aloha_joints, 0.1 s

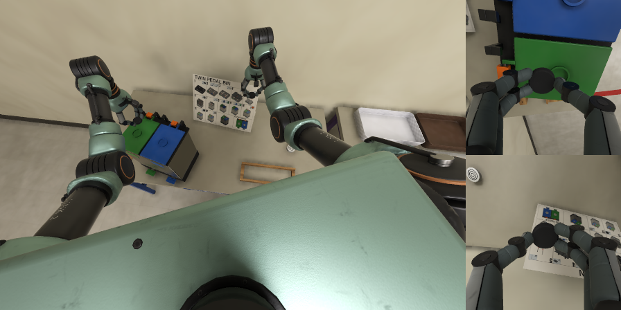R joints 48 3 59 2 -107 -77, 644 -265 366, 0 0 -100, 26 97 0, 25, tips 0 -21 145, 12 22 146, -12 21 146. L joints 46 4 62 3 -108 -37, 636 275 368, 0 0 -100, -82 57 0, 25, tips 0 21 145, 12 -22 146, -12 -20 146. Torso joints 942. Base. Camera 115 -15 920, 40 -12 -91, -27 -96 0
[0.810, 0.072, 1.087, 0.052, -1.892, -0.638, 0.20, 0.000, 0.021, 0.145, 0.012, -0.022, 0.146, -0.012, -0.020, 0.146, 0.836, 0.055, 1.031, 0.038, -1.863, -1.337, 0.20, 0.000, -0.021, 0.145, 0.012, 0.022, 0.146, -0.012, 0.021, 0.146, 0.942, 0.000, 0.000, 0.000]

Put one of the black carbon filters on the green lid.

[0.813, 0.068, 1.082, 0.047, -1.890, -0.637, 0.08, 0.000, 0.009, 0.141, 0.012, -0.011, 0.142, -0.012, -0.012, 0.144, 0.839, 0.058, 1.023, 0.042, -1.858, -1.339, 0.08, 0.000, -0.009, 0.141, 0.012, 0.013, 0.143, -0.012, 0.010, 0.142, 0.942, 0.001, 0.003, 0.027]
